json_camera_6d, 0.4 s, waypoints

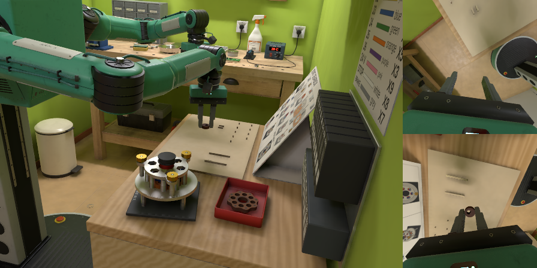R 14 -34 1049, -6 91 41, -99 -1 -12, 24. L -29 -254 1354, -6 91 41, -84 17 -52, 60. Camera 503, 6 -91 -41
{"right": {"position": [0.014, -0.034, 1.049], "rotation": [0.107, 0.413, -0.904, -0.992, -0.011, -0.123], "gripper": 0.024}, "left": {"position": [-0.029, -0.254, 1.354], "rotation": [0.542, 0.373, -0.753, -0.838, 0.174, -0.517], "gripper": 0.060}}

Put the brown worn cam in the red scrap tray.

{"right": {"position": [0.075, 0.024, 0.923], "rotation": [-0.082, 0.403, -0.911, -0.995, -0.087, 0.051], "gripper": 0.020}, "left": {"position": [-0.029, -0.254, 1.354], "rotation": [0.542, 0.373, -0.753, -0.838, 0.173, -0.517], "gripper": 0.060}}
